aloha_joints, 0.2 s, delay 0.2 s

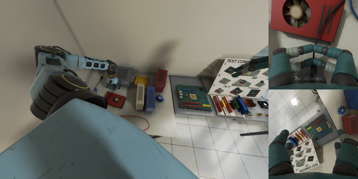R joints 94 26 -67 68 -96 115 131, 552 -175 427, 0 0 -100, 0 100 0, 112, tips 19 -66 131, 19 66 131, -19 66 131, -19 -66 131. L joints 29 81 -66 94 90 -65 -48, 302 436 42, -23 -15 -96, -56 83 0, 0, tips 19 5 108, 19 -5 108, -19 -6 108, -19 6 109. Torso joints 803. Base. Head 40 58. Camera 102 43 689, 41 34 -85, 64 -77 0
[0.502, 1.419, -1.161, 1.638, 1.577, -1.133, -0.837, 0.00, 0.019, 0.005, 0.108, 0.019, -0.005, 0.108, -0.019, -0.006, 0.108, -0.019, 0.006, 0.109, 1.645, 0.460, -1.161, 1.186, -1.680, 2.006, 2.287, 1.00, 0.019, -0.066, 0.131, 0.019, 0.066, 0.131, -0.019, 0.066, 0.131, -0.019, -0.066, 0.131, 0.803, 0.000, 0.000, 0.000, 0.698, 1.013]

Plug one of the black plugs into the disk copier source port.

[0.514, 1.400, -1.150, 1.594, 1.583, -1.148, -0.866, 0.00, 0.019, -0.006, 0.099, 0.019, 0.011, 0.092, -0.019, 0.011, 0.093, -0.019, -0.011, 0.093, 1.646, 0.451, -1.164, 1.171, -1.684, 2.004, 2.280, 1.00, 0.019, -0.066, 0.131, 0.019, 0.066, 0.131, -0.019, 0.066, 0.131, -0.019, -0.066, 0.131, 0.803, 0.000, 0.000, 0.000, 0.698, 1.013]
